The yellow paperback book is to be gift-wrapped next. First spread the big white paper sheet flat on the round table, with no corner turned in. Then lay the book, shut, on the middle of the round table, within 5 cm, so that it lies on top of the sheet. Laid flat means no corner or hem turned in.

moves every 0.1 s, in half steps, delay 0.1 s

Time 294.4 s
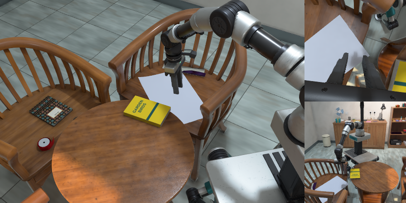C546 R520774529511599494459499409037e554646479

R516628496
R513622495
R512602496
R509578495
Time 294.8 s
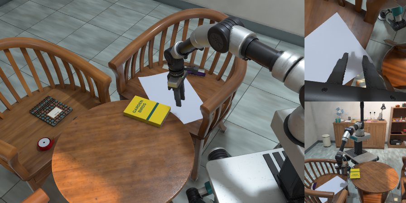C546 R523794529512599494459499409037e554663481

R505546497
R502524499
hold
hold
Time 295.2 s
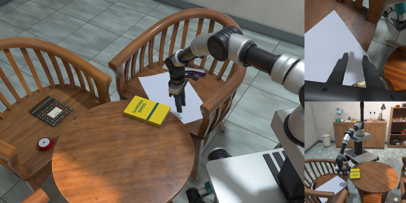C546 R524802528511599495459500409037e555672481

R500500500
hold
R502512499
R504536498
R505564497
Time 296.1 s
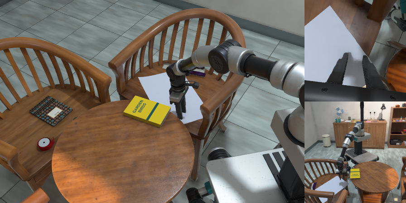C546 R525815528512599494459499409037e557684480

R504546500
R504534498500500500489
R502522499
R500512500500500500488
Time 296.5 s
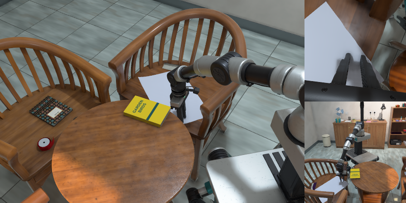C546 R526822528512599494459500409026e559696478

hold
R503510496500500500493
R503510496500500500493
R503510494
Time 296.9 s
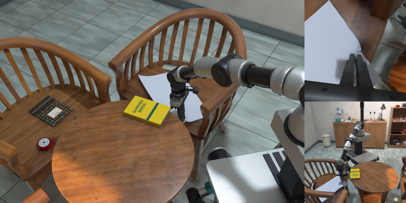C546 R526822528511599495459500409007e560698477

hold
hold
hold
hold
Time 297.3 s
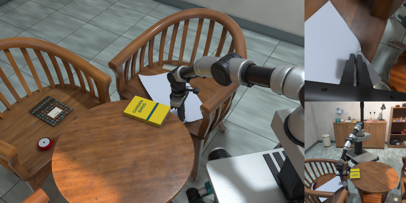C546 R526822528511599495459500409006e560697477

hold
R500484496
R498456496
R492414502500500500495
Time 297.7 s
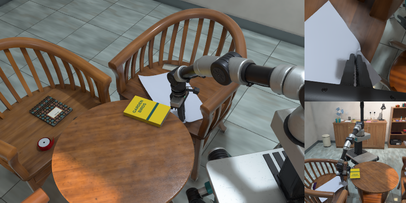C546 R526822528511599495459500409005e559696478

R488382507
R486366507
R487360505
R487358505
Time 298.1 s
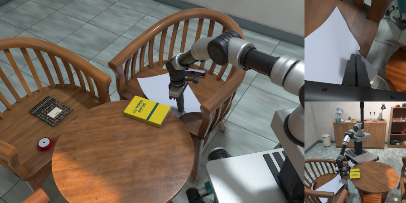C546 R524804529511599495459500409002e555676481

R486358503
R485360506
R485362506
R485362506
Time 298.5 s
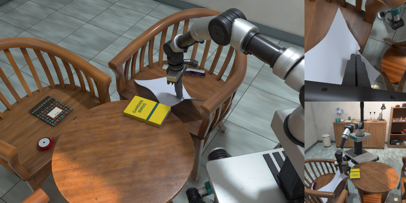C546 R521780530511599495459500409002e554655480

R485364506
R485372506
R488388507
R493424504
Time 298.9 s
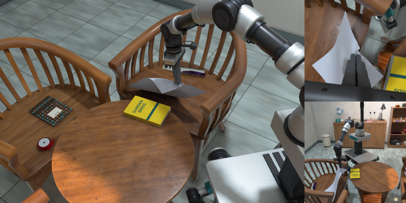C546 R519759531511599495459500409002e555639477

R496460502
hold
hold
hold
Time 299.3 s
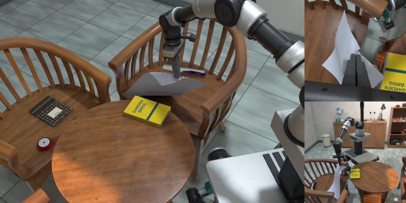C546 R518751531511599495459500409002e556634476

hold
hold
hold
R497474499503498501500
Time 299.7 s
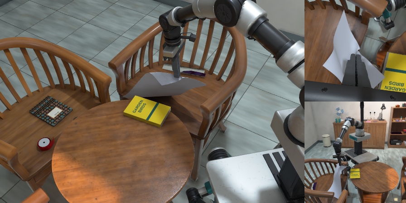C546 R518751531511599495459500409002e556634476

R494446497504496503500
R490408494507494505500
R489386492507492505500
R489368492508492507500
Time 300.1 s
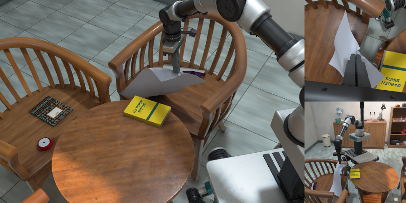C546 R517742531509600498461502408002e557628474

R489362492508490507500
R489358492508490507500
R489358492510490506500
R486358491510490506500
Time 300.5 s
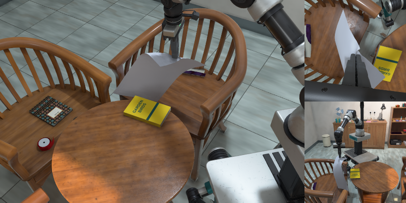C546 R515717529505600504467505406002e563610465

R483360489510490506500
R474364480510488506500
R462370470511488508500
R445384452516484509500
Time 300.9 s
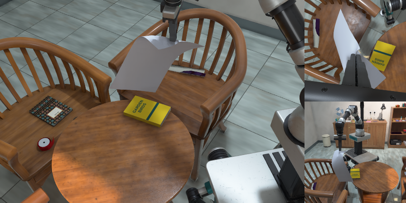C546 R512697527501600509472509405002e567602459

R431400439521482509500
R418426426526480511500
R407450418528480510500
R400474413528480510500
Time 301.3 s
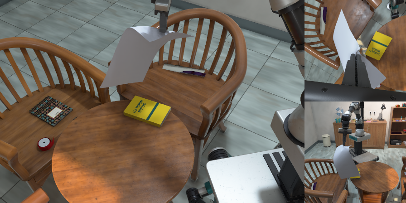C546 R501681518494598521480520404002e569593448

R396488410526480511500e489482440
R396496410526480511500e484490445
R397498408526480511500
R395500404525480509500
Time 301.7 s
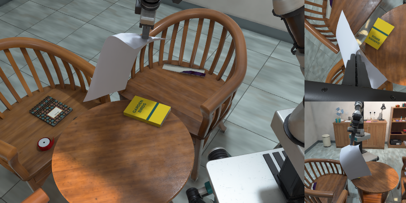C546 R482679502485592536490535407002e567589435

R396500401525482509500
R398506402525482509500
R406514405525482509500
R436538414518482509500
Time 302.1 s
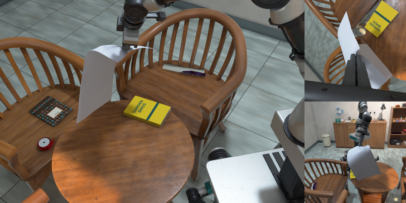C546 R465680486476585546498547412002e561591425

R471564425509486504500
R507582433500488500500
R527588436496490497500
R541582433493490495500
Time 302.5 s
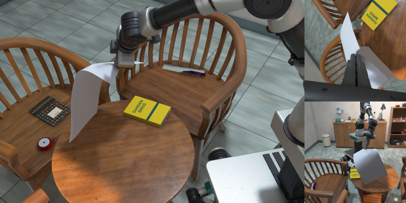C546 R462689475472583548503551414002e559592420

R548576429490492494500
R550574428490492494500
R550574428489492492500
R551578430489492492500
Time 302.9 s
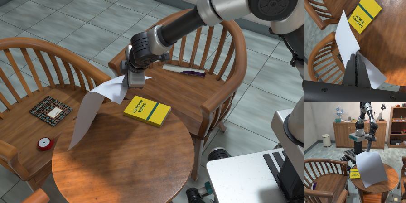C546 R470702464472586543508546412002e560591416

R550582433488492490500
R549584434488492490500
R546586437488492490500
R544586438486492491500
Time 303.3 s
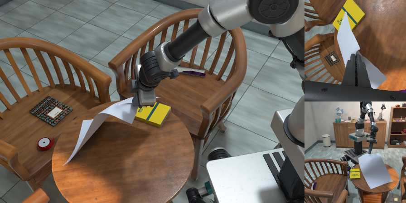C546 R478715453474590536514540410002e559591414

R544588438486492491500
R542588439486492491500
R542588442487492489500
R539588445485492488500
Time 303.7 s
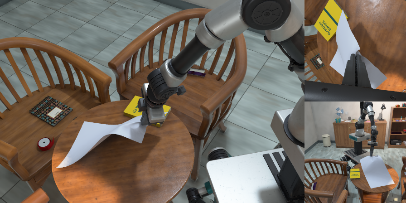C546 R485732442478594528521532408002e554595412

R536590449483492484500
R534590453482492483500
R529592453480492483500
R528592455480492483500
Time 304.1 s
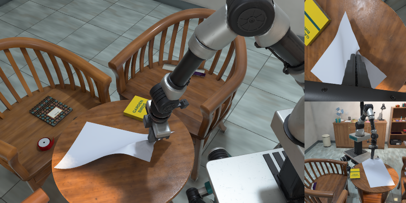C546 R491744435485597519527523406002e549600415

R528590458480492483500
R525584462483492484500
R522578468484494483500
R517572473489496483500
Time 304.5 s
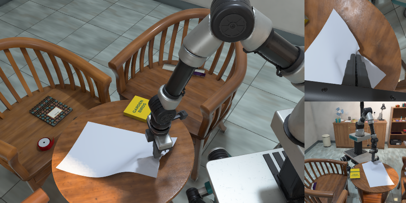C546 R495759428493599509532510406002e541609423

R514566479491500482500e466564538
R510562481492500484500
R510554485494500485540
R508538489495500491540
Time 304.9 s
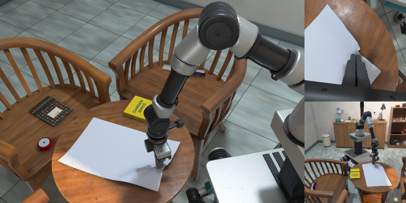C546 R497771424504600503533502406010e535622430

R503520494497500495539
hold
R500502500
hold
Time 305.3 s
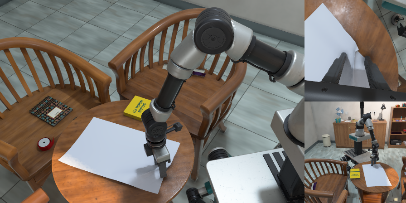C546 R498773423506600502533500406049e533624431

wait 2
R498480510500500500511
R496456522500500500532
R491430543
R490418562500504500514
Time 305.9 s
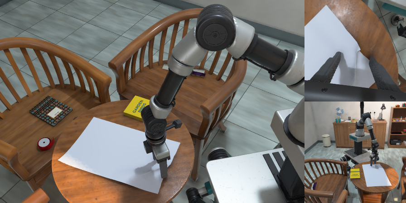C546 R497769426506600502533500406081e535623432

R485430583501516502500
R480450603501528502507
R476474617501538502500
R476486626499542503508
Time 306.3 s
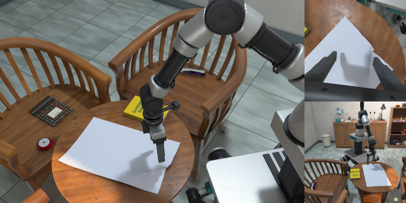C546 R495759439505600502524500403096e541616439

R476494630499542503500
R477496632500544504507
R477496632500544504500
R476496630502544504508
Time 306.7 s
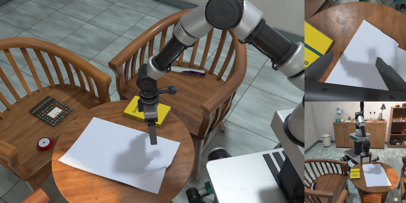C546 R491757460504600500500500400111e544619449

R478496629502542504500
R477496628502542504506e510542553
R478498625500542504500
R479498618500540504503
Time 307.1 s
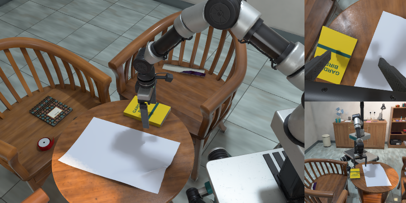C546 R487757481502600500476500403125e545624457

R482500598500532504500
R485500574501524502500
R491500543501514502500
hold
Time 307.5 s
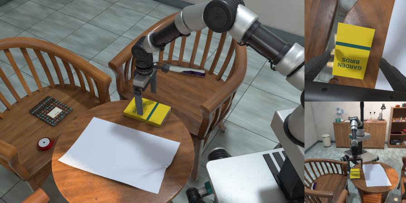C546 R484757497501600499458499409128e546633465

hold
R499500503
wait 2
R500522500
R500546500
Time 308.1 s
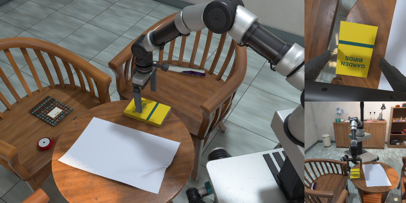C546 R484757498500600500457500410128e546634465

R500568500
R498576501
R498572501
R500562500
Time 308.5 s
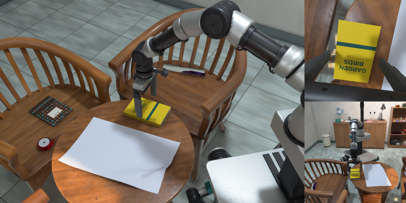C546 R484765498500600499457500410128e544640466

R500542500
R500522500
hold
R500502500500500500460
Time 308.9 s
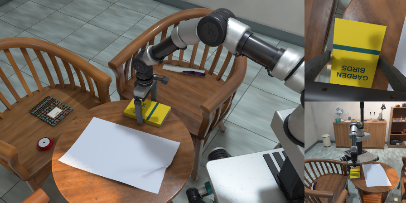C546 R484774498500600500457500409128e543646467

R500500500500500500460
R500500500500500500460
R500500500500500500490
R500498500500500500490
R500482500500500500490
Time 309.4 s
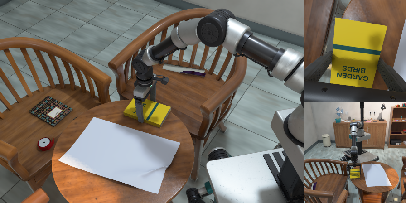C546 R484774498500600500457500409112e543646467

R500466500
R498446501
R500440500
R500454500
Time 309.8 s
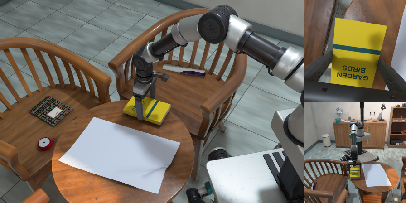C546 R484768498500600500457500409112e543643466

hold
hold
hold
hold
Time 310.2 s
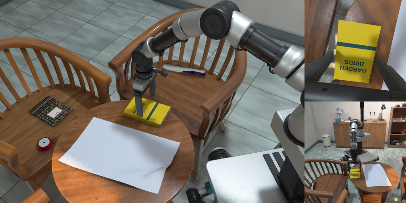C546 R484764498500600500457500409112e544639466

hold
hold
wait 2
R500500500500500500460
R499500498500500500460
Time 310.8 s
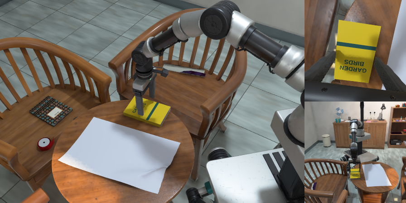C546 R484764498500600500457500409102e544639466

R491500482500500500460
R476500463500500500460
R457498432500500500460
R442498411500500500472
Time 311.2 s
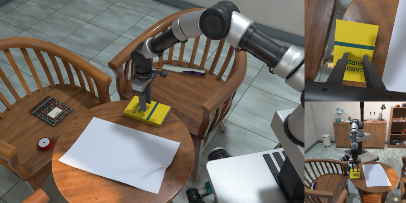C546 R482764495500600500458500409018e542639463

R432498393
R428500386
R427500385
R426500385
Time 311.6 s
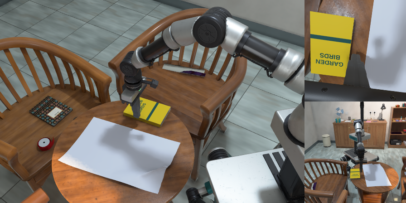C546 R472764481500600500457500409000e537639456

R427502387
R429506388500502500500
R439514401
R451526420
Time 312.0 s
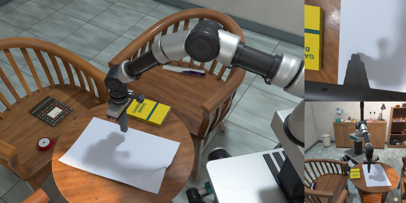C546 R459764460501600500457500410000e529646442

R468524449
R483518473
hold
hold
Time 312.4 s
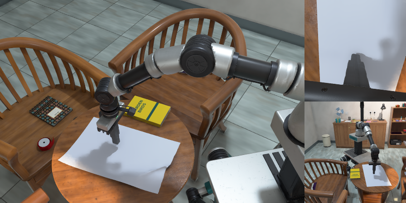C546 R454768452501600500457500410000e527651438

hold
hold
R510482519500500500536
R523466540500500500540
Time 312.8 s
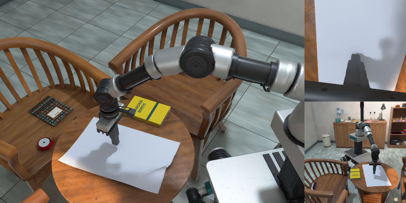C546 R454768451500600500457500410000e527651438

R542456571500500500540
R559460591500500500540e537438562
R571470609500498500540
R576478618500498500538
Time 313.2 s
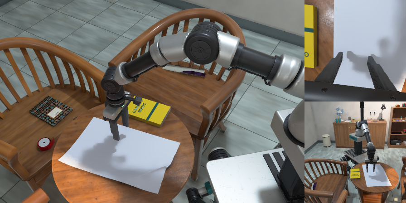C546 R460761463500600500457500410075e530643443

R577484620
R577484620500500500517
R577486620
R574486615500500500508
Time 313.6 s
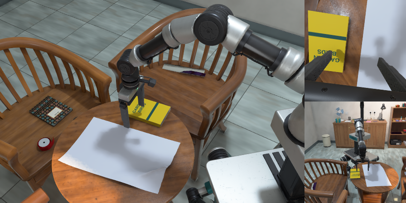C546 R474758485500600500458500409120e540635458

R564488595
R547490572
R528494544
R514498522
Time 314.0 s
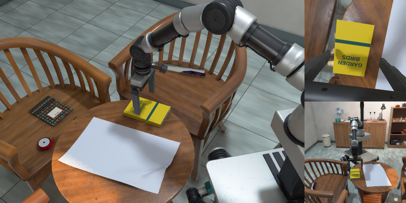C546 R483757497499600500458499409128e545633464

hold
hold
hold
hold
R500522500
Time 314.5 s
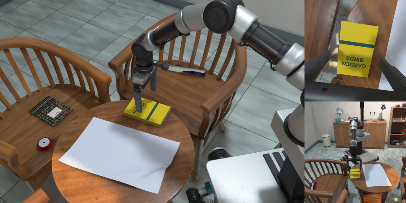C546 R484756499500600500458500409128e546633465

R500544500
R499568498
R496578497500498500500
R496574497
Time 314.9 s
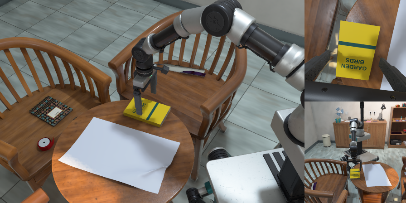C546 R484762499500600500458500409128e545637466

R499564498
R500542500
hold
hold
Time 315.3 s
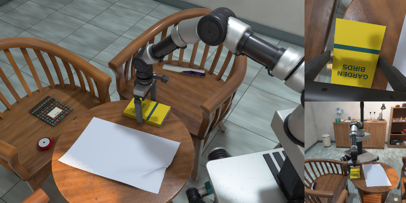C546 R484773499500600500458500409128e543646466

R500502500500500500460
R500502500500500500460
R500500500500500500460
R500500500500500500490
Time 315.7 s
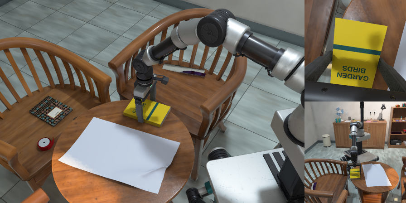C546 R484774499500600500458500409112e543646466

R500498500500500500490
R500484500500500500490
R500466500
R498446501
R500440500
